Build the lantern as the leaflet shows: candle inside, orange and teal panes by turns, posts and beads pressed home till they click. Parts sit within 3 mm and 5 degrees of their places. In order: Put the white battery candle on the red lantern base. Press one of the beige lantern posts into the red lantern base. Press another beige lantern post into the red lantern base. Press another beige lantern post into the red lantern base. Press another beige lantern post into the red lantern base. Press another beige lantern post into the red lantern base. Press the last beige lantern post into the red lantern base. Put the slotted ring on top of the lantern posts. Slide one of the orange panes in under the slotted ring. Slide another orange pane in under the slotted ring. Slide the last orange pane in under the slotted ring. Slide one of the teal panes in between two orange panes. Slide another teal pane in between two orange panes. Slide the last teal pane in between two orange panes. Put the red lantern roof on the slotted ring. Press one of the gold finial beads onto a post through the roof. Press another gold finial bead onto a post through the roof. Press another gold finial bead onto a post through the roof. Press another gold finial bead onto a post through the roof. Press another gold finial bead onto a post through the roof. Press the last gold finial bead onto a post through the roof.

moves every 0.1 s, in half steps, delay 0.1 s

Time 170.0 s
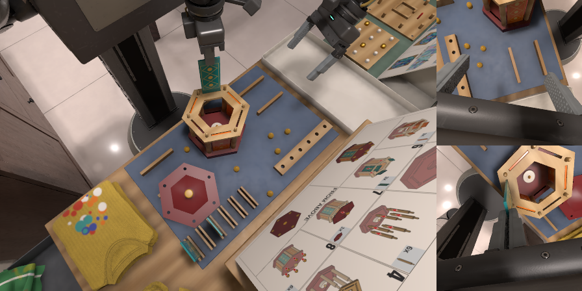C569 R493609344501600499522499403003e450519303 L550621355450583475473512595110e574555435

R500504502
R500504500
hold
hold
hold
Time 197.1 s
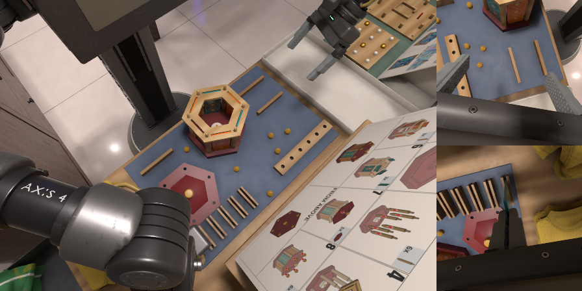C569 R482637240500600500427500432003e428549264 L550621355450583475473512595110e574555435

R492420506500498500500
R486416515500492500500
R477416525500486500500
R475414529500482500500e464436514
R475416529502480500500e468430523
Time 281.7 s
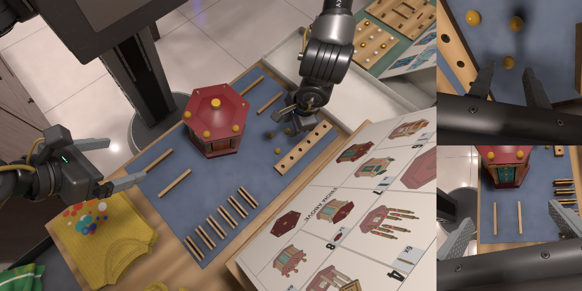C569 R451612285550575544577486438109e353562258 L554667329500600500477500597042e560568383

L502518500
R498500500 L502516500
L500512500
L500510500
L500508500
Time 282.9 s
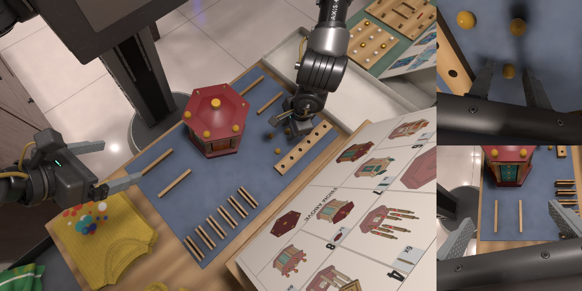C569 R450612284549574546579485440109e352563258 L554673329500600500477500597042e560573382

L500500500500500500463
hold
hold
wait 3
L500494500
L498484500
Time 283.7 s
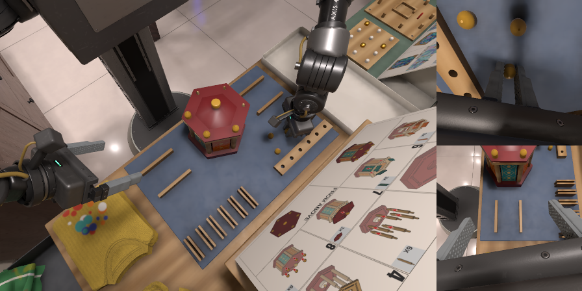C569 R450612284549574546579485440109e352563258 L554673329500600500477500597017e560573382

L498470500
L500460500e500466502
L500448500
L498438500
L500432502
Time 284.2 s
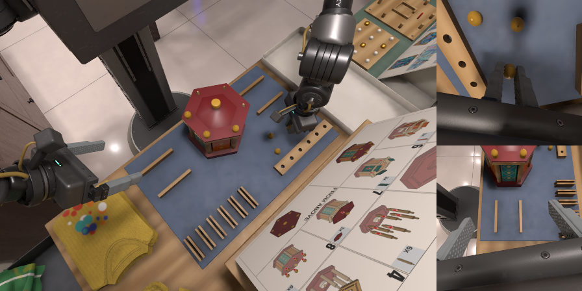C569 R450612284549574546579485440109e352562258 L554663329500600500477500597017e560564383

L502430500
L500430500
L498430500
L500430502
L500428502
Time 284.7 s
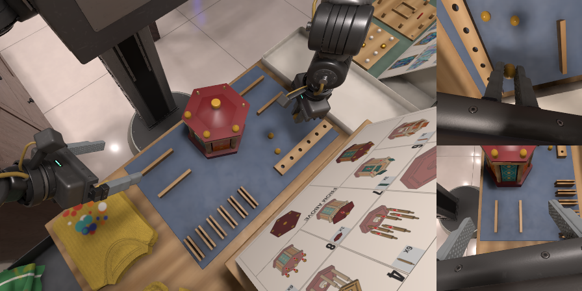C569 R450612284549574546579485440109e352562258 L553644329500600500477500597017e560552387

L498428501e488448507
L493432502e483442504
L485442501e479444503
L473456500
L456474504
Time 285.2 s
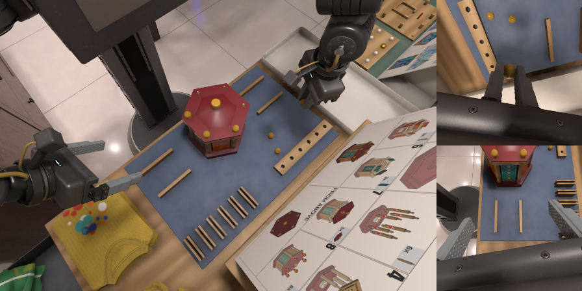C569 R450612284549574546579485440109e352563258 L551627329500600500477500597017e556539388

L441488504
L433496504
L431498504501500502500
L429500505
L433502506500500502500
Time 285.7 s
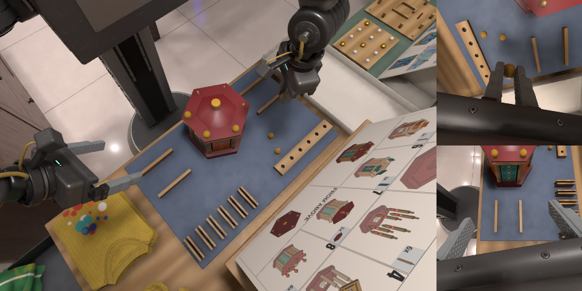C569 R450612284549574546579485440109e352563258 L535624330500600500477500597017e554537386

L439500506e489492487
L445498505500502502500
L452500505
L456504504500500502500
L467508500
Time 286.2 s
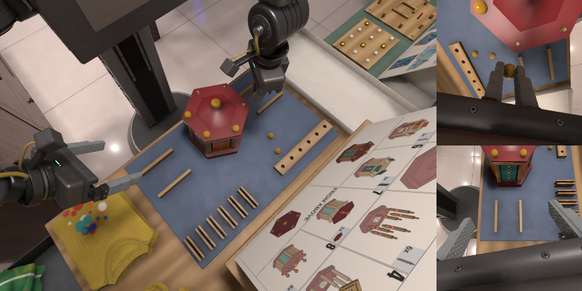C569 R450612284549574546579485440109e352562258 L519624332499600500478500597017e550536382

L477516501500500502500
L485522501
L491526502
L496526501
L500522500
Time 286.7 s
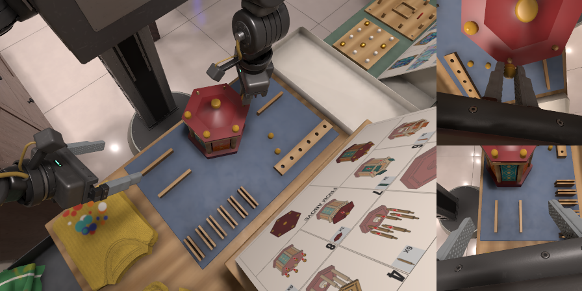C569 R450612284549574546579485440109e352562258 L515630332498600499478500597017e550540379

L500518502
L500514502
L500510500
L502506500
hold
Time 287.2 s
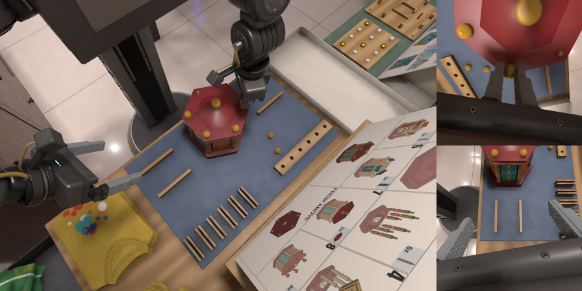C569 R450612284549574546579485440109e352562258 L514634332498600499478500597017e551543378

L500500500
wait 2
L500502502
L501502502
L501504502
L501506502
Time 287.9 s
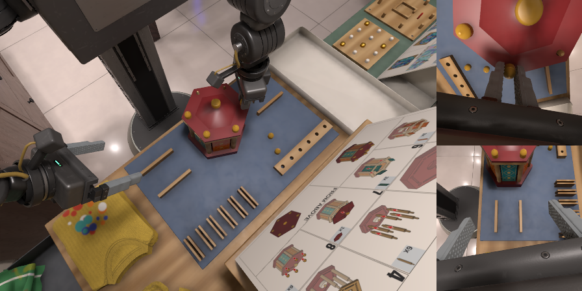C569 R450612284549574546579485440109e352562258 L515634332498600499478500597017e551543378

L500506502
L500506500
L500506500
L500506500
hold
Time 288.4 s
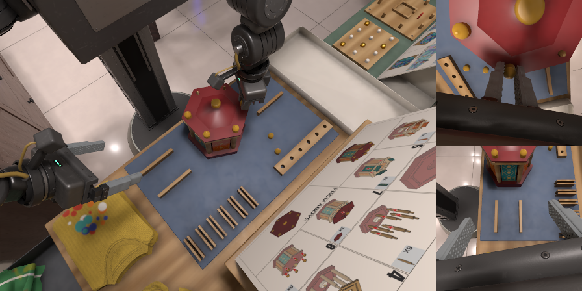C569 R450612284549574546579485440109e352562258 L515636332498600500478500597017e551545378

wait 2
L500500500
L500502500
L500506502
L500508502
L500508500
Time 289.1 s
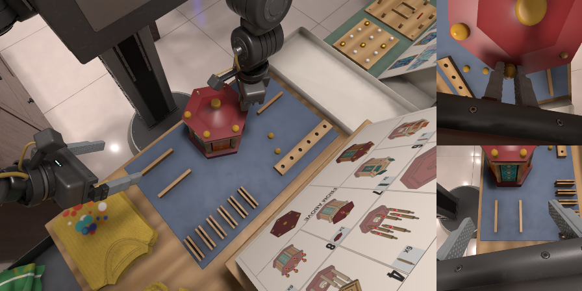C569 R450612284549574546579485440109e352562258 L515637332498600499477500597017e551545377

L500510500
L502512500
L502514500
R502500499 L501516502
L501518502
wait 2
L502514500
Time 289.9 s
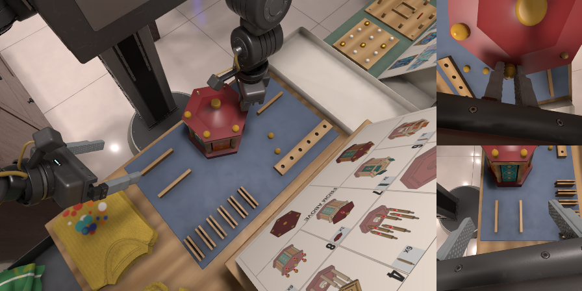C569 R449612284549574546579485440109e352562258 L515637332498600499477501597017e551545377

L502508500
L502504500
L502502500
hold
hold
L501500502500500500509
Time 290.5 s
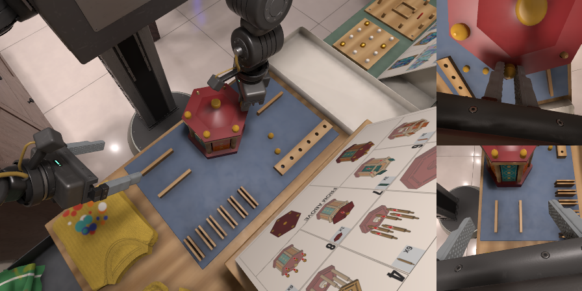C569 R450611284549574546579485440109e352562258 L515637332498600499478500597017e551545377

hold
hold
L502498500500500500509
L502496500e494490499
L501494502
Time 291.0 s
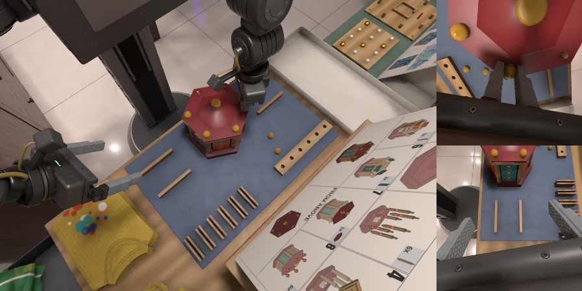C569 R450612284549574546579485440109e352562258 L515637332498600499478500597017e552545378

L501492502
L500492500500500500509
L500492500
hold
hold
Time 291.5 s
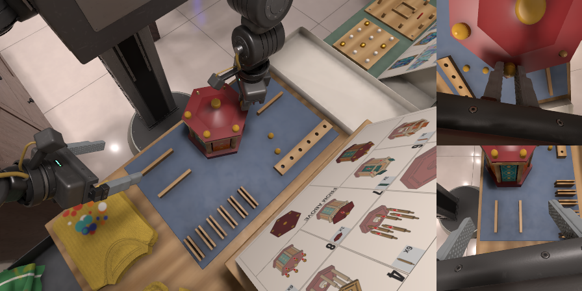C569 R450612284549574546579485440109e352562258 L515636332498600499478500597018e551544378

hold
L500500500500500500515
hold
L500502502
hold
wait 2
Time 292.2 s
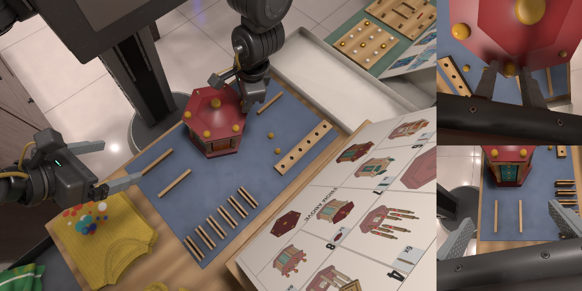C569 R450612284549574546579485440109e352562258 L515636332498600500478500597033e551544378

L500492502
L500484502
L500470500
L500460498500498500500
L505458495500490500500
L510468492500480500500
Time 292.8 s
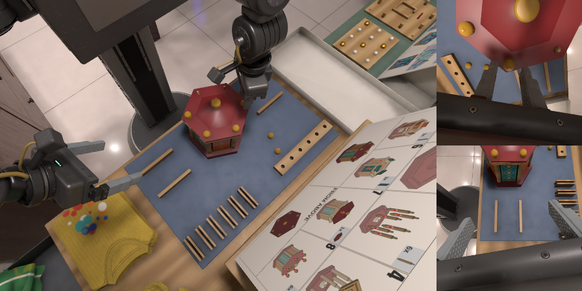C569 R450612284549574546579485440109e352562258 L515630332498600499477500597033e551540379

L515482489500472498500
L519494488502468500500
L522500487502464500500e496492499
L522500487500462500504e490482500
L520498486500464498500
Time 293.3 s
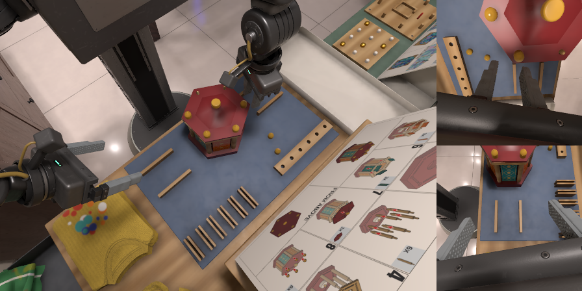C569 R450612284549574546579485440109e352562258 L520626329498600500450499586033e549536380

L520498486500464500497
L520500486500464500500
L522500487500464500500
L522500485500464500500
L520500484500464500500
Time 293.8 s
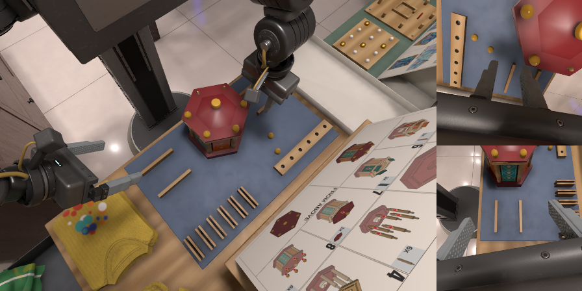C569 R450612284549574546579485440109e352562258 L525626325498600500424499564034e550538379

L518500486500464498500e495502495
L520500486500464498500e491492494
L522498487500464500504
L519498488500464500500
L520500486500464500500
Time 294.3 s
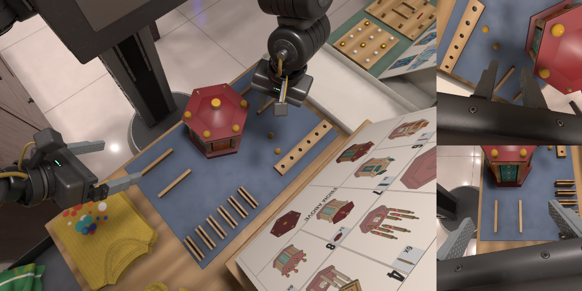C569 R450612284549574546579485440109e352562258 L531625321499600499406499535034e549538378

L522500485500464500500e492498492
L522500485500464498500
L522498487500464498500
L519498488500464500500
L521498489500464500503e493500494
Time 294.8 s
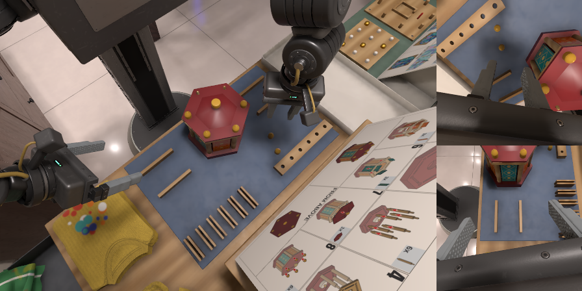C569 R450612284549574546579485440109e352562258 L536625317499600500400499502038e548540376

L522498487500464500500
L520498486500464500497
L518500486500464500500
L520502486500464498500e491502487
L517512490500466498500
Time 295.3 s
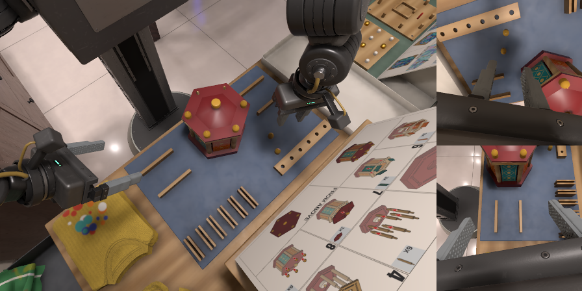C569 R450612284549574546579485440109e352563258 L541625314499600500404499472037e546541374

L513522491500472500500
L510540494500484500500
L507554498
L502566499
L500568500e506540491
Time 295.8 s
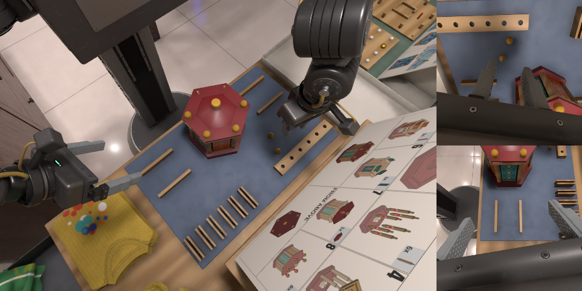C569 R450612284549574546579485440109e352562258 L544635312500600500412500453037e547549371

L500572500
L500572500
L500572500
L500570502
L500558502
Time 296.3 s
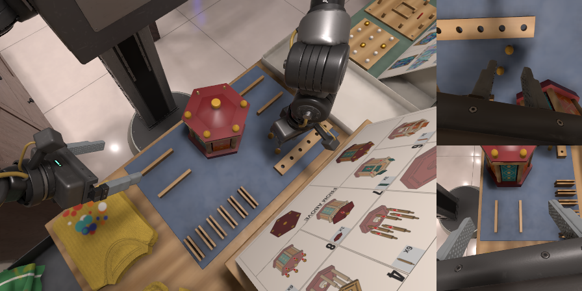C569 R450612284549574546579485440109e352562258 L544654312500600500412500453037e548562368

L500542502e499524496
L500532500
L498530500
L498528500
L500524500
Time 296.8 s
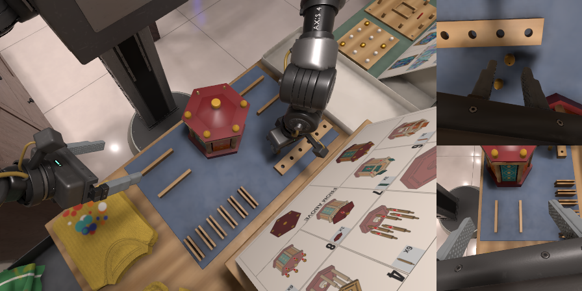C569 R450612284549574546579485440109e352563258 L544664312500600500412500453037e547567367

L500522500
L500520500
L500518500
L500516502
L500512502
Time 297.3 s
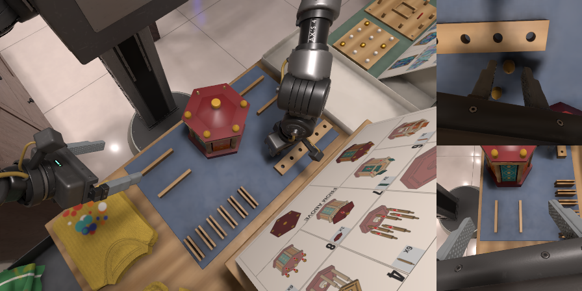C569 R450612284549574546579485440109e352563258 L544671312500600500412500453037e547572366

L500510500
L500508500
L500506500
hold
hold
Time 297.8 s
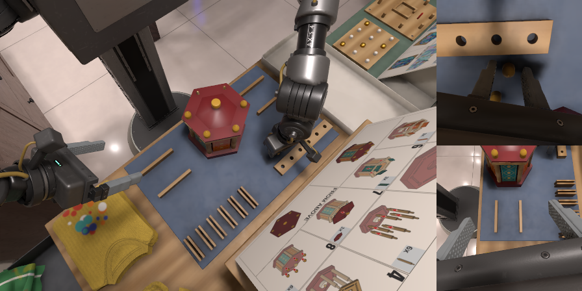C569 R450612284549574546579485440109e352563258 L544673312500600500412500453037e546574366

L500500502
hold
L500500500500500500463
hold
hold
hold
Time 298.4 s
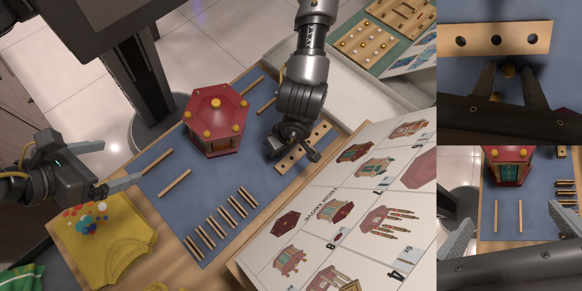C569 R450612284549574546579485440109e352563258 L544673312500600500412500453034e546574366

hold
hold
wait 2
L500494500
L500484500
L501470502
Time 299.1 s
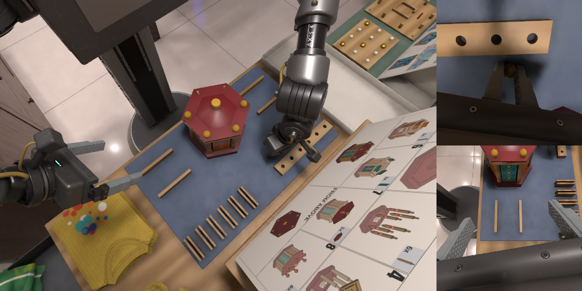C569 R450612284549574546579485440109e352563258 L544672312500600500412500453017e547573366

L501460502
L500448502e504458507
L500438500
L500430500
L500430500
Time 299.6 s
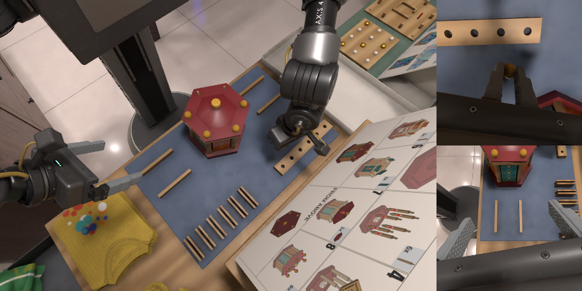C569 R450612284549574546579485440109e352563258 L544657312500600500412500453017e548562368

L502430500
L502430500
L502430500e494448509
L501428502
L500428500
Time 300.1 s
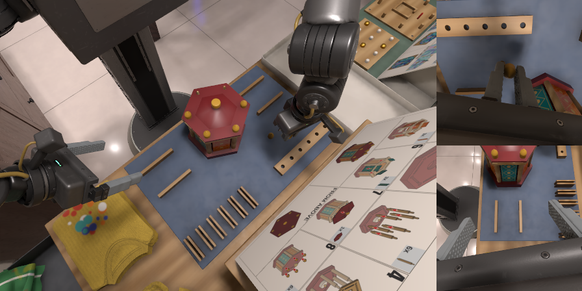C569 R450612284549574546579485440109e352562258 L545638312500600500412500453017e547549371

L496432499
L486442507500504500500
L477454517500512500500
L464474530500520500500
L453490540500526500500e512476526
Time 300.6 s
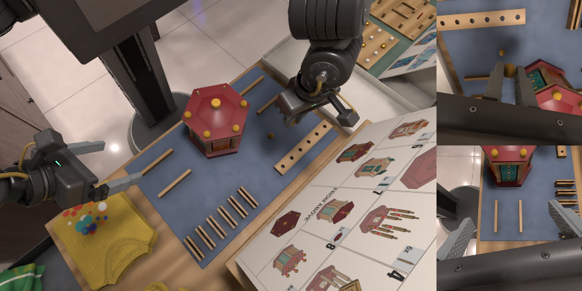C569 R450612284549574546579485440109e352562258 L540624315500600500408500461017e547540375

L447498543500530502500
L444500544500532502500
L444502546500532500500
L444500546500530500500
L446500547500530500500e503486515
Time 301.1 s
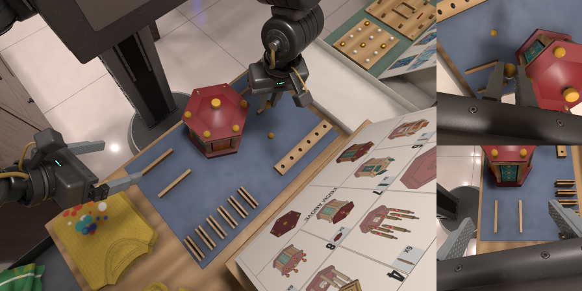C569 R450612284549574546579485440109e352562258 L525624327500600499401500488017e550536381

L448500547502530500500
L448500545501530502500
L449498541500528502500
L454500538500526500500
L457500535500524500500
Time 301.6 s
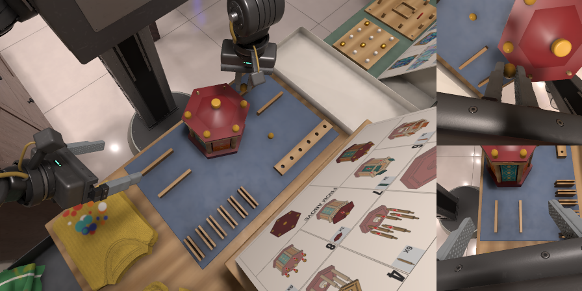C569 R450612284549574546579485440109e352562258 L511624339500600498401500515017e550534383

L458500531500524500500
L462502528500522500500e489490493
L470510522500516500500
L482516516501510502500
L489522510501506502500
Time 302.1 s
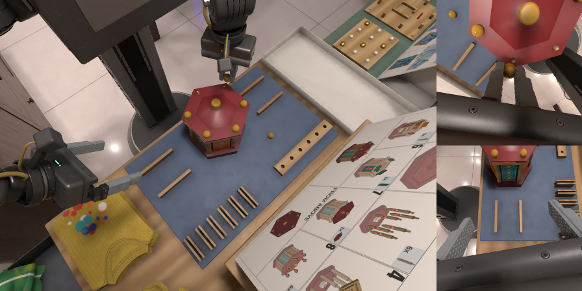C569 R450612284549574546579485440109e352562258 L502626345500600498405500532017e548533381

L497524505
L500524502
L500522500
L500518500
L500514500
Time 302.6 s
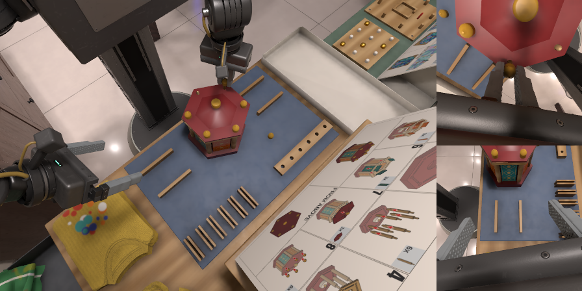C569 R450612284549574546579485440109e352562258 L502632346499600498405500533017e549538378

L500510502
L498506501
hold
hold
hold
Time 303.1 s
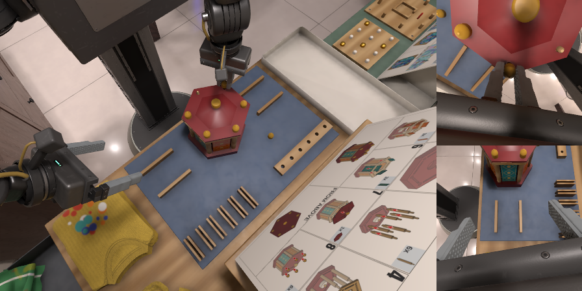C569 R450612284549574546579485440109e352562258 L502634346499600499405500532017e549539378

L500500500
L500502498
L500504498
L500506500
L500508502
L500508502
L500506502
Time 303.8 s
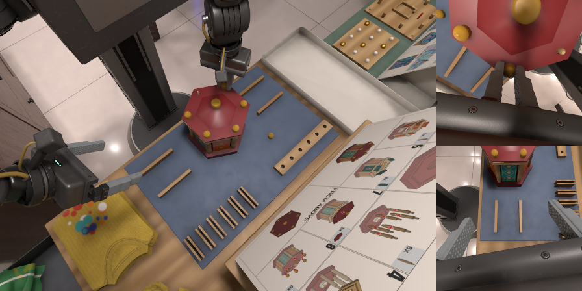C569 R450612284549574546579485440109e352562258 L502635346499600498405500532017e549540377

L500504500
L500502500
hold
hold
L500502500
L500504500
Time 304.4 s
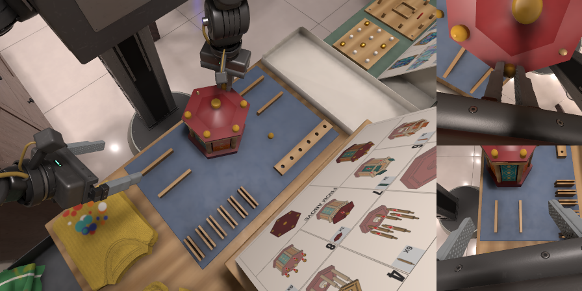C569 R450612284549574546579485440109e352562258 L502636346499600499405500532017e549541377

L500506500
L500506500
L500508500
L500510500
L500512500
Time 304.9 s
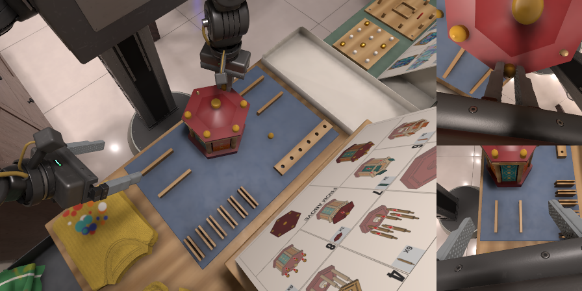C569 R450611284549574546579485440109e352562258 L502637346500600498405500532017e549542376

L500514500500500500500
L500516500
L500518500
hold
hold
L500514500
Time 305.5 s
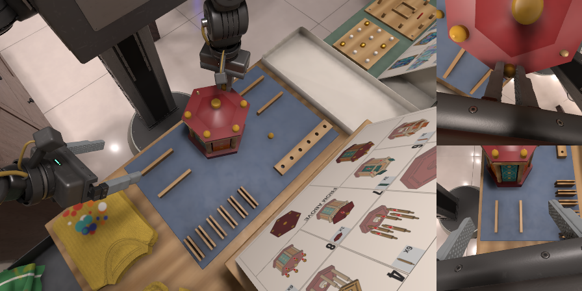C569 R450612284549574546579485440109e352562258 L502637346500600498405501532017e549542376

L500508500
L500504500
L500500500
hold
hold
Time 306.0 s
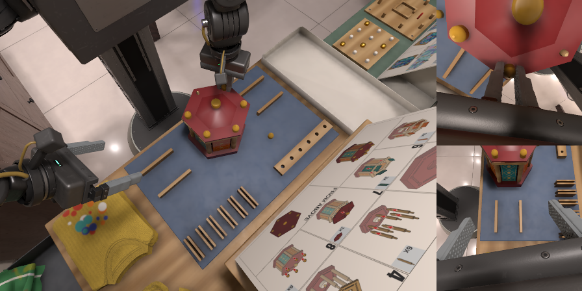C569 R450612284549574546579485440109e352562258 L502637346500600498405500532017e549542376

L500500500500500500509
L500498500
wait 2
L500496500500500500509
L500494500
L500492500
L500492502
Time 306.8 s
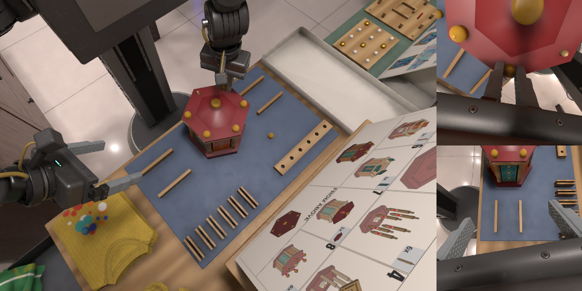C569 R450612284549574546579485440109e352562258 L502637346500600499405500532018e549541376

hold
L500494502500500500509
hold
L498498500
L498500500500500500515
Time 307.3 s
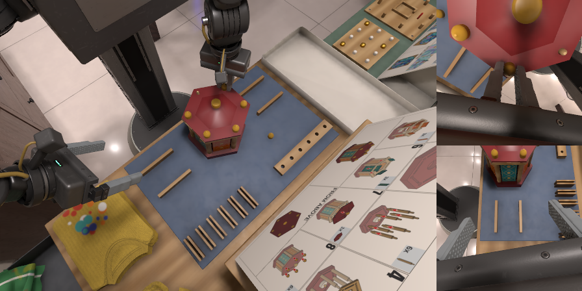C569 R450612284549574546579485440109e352562258 L502636346500600499405500532018e549541377

hold
L500504500e498496500
hold
hold
hold
